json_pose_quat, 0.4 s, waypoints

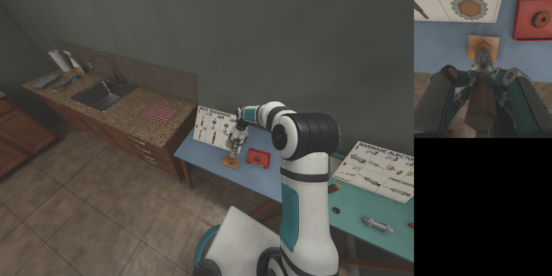R 550 352 260, 0 0 -100, -67 -74 0, 24, tips 0 -22 147, 18 -6 146, 10 15 146, -13 15 146, -21 -5 147. Base. Camera 7 231 982, 52 33 -79, 54 -84 0
{"arm": {"position": [0.550, 0.352, 0.260], "rotation": [0.002, -0.934, 0.357, 0.000], "gripper": 0.024, "thumb": [0.000, -0.022, 0.147], "index": [0.018, -0.006, 0.146], "middle": [0.010, 0.015, 0.146], "ring": [-0.013, 0.015, 0.146], "little": [-0.021, -0.005, 0.147]}, "base": [0.000, 0.000, 0.000]}

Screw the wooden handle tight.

{"arm": {"position": [0.550, 0.352, 0.263], "rotation": [0.001, -0.956, 0.292, 0.000], "gripper": 0.027, "thumb": [0.000, -0.025, 0.146], "index": [0.020, -0.006, 0.145], "middle": [0.010, 0.017, 0.145], "ring": [-0.014, 0.017, 0.146], "little": [-0.023, -0.006, 0.146]}}
